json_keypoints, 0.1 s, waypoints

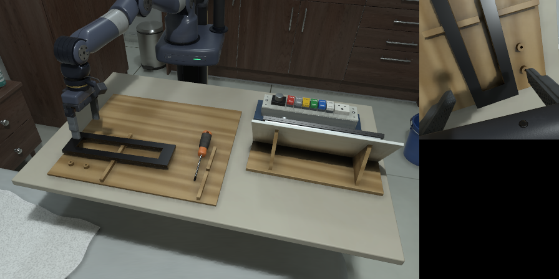R 763 -148 99, 13 0 -99, 99 -7 13, 106. Base. Camera 1504 320 715, -76 -10 -64, -14 99 0
{"arm": {"points": [747.0, -147.0, 217.7, 700.8, -143.3, 90.4, 825.2, -151.9, 107.1]}, "base": [0.0, 0.0, 0.000]}

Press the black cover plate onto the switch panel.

{"arm": {"points": [748.9, -149.8, 204.7, 703.8, -147.3, 76.9, 828.1, -154.8, 94.8]}, "base": [-0.1, -0.8, 0.000]}
